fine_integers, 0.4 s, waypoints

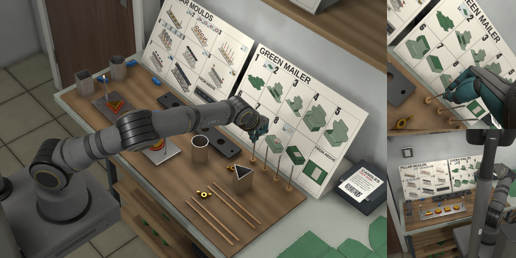R 616 -181 120, 0 0 -100, 100 0 0, 0, tips 12 30 105, 14 43 105, 5 37 61. Base. Camera -308 -939 1349, 47 53 -71, 75 -66 1
61569,-18116,12039,22207,22212,-25,0,1219,3040,10483,1390,4343,10549,546,3652,6133,0,0,0

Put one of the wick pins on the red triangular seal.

61577,-18095,14324,22180,22229,7,0,1252,3398,10381,1352,4382,10516,546,3653,6056,0,-30,0
